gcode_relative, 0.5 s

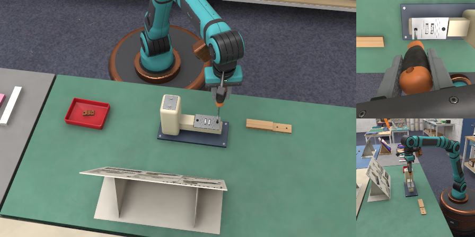R 727 361 248, 0 0 -100, 20 -98 0, 33. Camera 1518 351 1295, -54 -9 -83, -14 99 -2

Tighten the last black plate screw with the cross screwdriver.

G91 G1 X0.4 Y-0.5 Z-5.7 A-0.1 B-0.1 C-27.1 S1.4
